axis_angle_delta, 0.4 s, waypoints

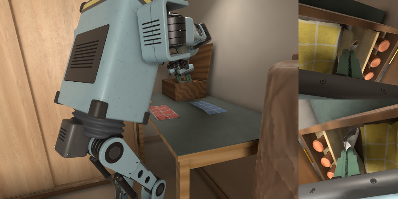R 642 -17 896, 29 -20 -94, -77 53 -35, 2. L 727 122 890, 29 -20 -94, 77 -53 35, 3. Base. Camera -419 -574 1073, 71 66 -24, 67 -74 -6

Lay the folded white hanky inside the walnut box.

right position: -2.4 1.6 -1.5; rotation: 0.55 0.83 -0.07 6.8; gripper: 0.0
left position: -2.2 1.5 -1.3; rotation: 0.60 0.80 0.00 7.2; gripper: 0.6
base: 0.0 0.0 0.0
